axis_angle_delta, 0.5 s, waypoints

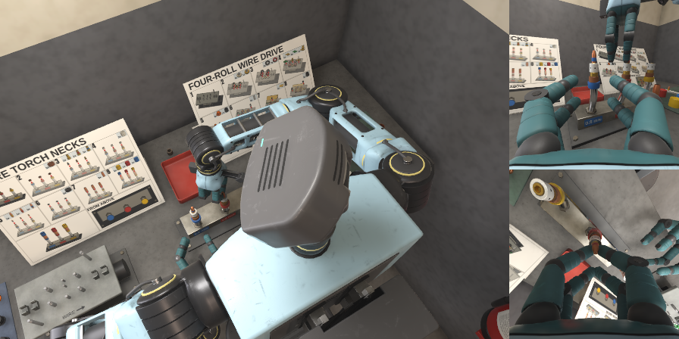R 372 50 176, 0 1 -100, -72 69 0, 2, tips 18 -7 130, 19 11 131, -19 6 130, -19 -4 130. L 291 152 119, 90 -38 22, -39 -92 0, 42, tips 19 29 131, 19 -30 132, -19 -29 131, -19 29 131. Base. Camera -88 165 1079, 45 -23 -86, -49 -87 -2

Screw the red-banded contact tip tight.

right position: -0.2 0.2 0.0; rotation: -0.01 -0.01 1.00 4.6; gripper: 0.0; thumb: 0.1 1.3 -0.7; index: -0.5 -2.2 -1.2; middle: 0.0 -2.0 -1.1; ring: 0.0 2.0 -1.2
left position: -0.1 -0.1 0.0; rotation: 0.73 -0.68 -0.05 0.1; gripper: 4.2; thumb: 0.0 0.0 0.0; index: 0.0 0.0 0.0; middle: 0.0 0.0 0.0; ring: 0.0 0.0 0.0
base: 0.0 0.0 0.0
